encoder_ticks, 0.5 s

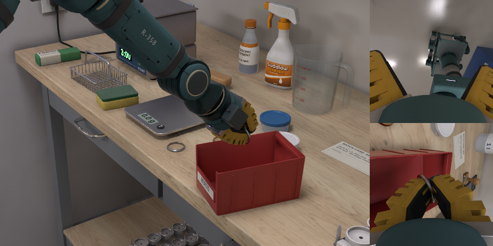R joints -29 55 -33 90 7 -2 92, 740 -106 1031, 70 1 -71, 71 1 70, 0. L joints 0 9 4 100 -22 73 10, 484 256 1248, 0 0 -100, 0 -100 0, 87. Torso joints 180. Camera 78 -866 1551, 51 73 -45, 82 -57 0
1723,2674,1677,3076,2127,2023,3098,0,2053,2151,2089,3187,1803,2880,2160,87,180

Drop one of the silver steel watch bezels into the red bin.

1768,2675,1705,3046,2112,2032,3081,0,2053,2152,2089,3187,1803,2880,2160,87,180
